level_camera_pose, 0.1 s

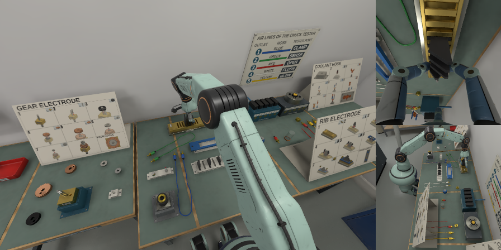R 36 581 620, 27 96 9, 16 -13 98, 91, tips 0 -26 147, 18 11 147, -98 57 127. Base. Camera 650, 0 72 69, 100 0 0
R509645405527596509516487598091t500500500i500500500m500500500 B500500500

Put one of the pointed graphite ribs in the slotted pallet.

R509646405527596507516488598076t500504499i496494498
